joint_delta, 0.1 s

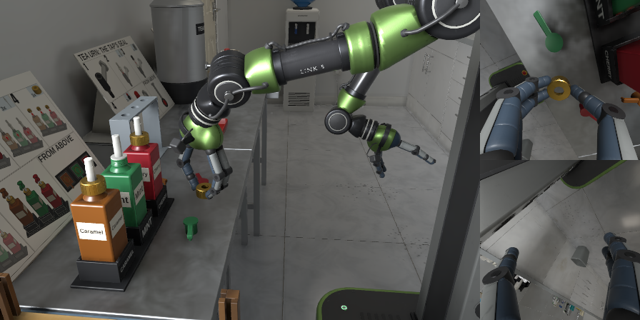R joints -5 -5 32 18 -101 35, 17 -205 734, -65 -15 -75, 69 -52 -50, 126, tips 0 -75 146, 12 74 147, -12 74 147. L joints -1 1 75 25 -41 141, 513 180 847, 0 0 -100, 89 -45 0, 28, tips 0 23 145, 12 -22 147, -12 -23 146. Torso joints 822. Base. Camera 348 871 1217, 12 -91 -41, -99 -12 -2

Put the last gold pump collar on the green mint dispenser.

R500501499500500500500i500500500m500500500 L505491643425379611485t500489496i500510496m500509498 B500500500
